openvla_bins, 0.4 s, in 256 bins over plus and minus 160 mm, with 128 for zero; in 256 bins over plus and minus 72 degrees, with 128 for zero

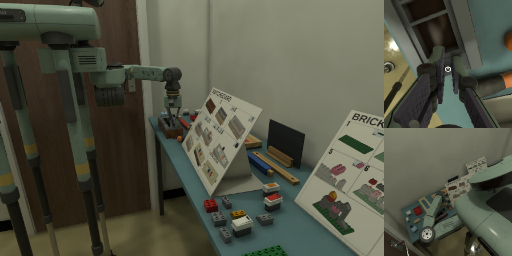R -91 -19 1180, 1 95 32, 100 0 -3, 8. Base. Camera 1184, -1 -95 -32

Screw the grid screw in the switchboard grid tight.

131 128 127 129 201 152 0 128 128 128
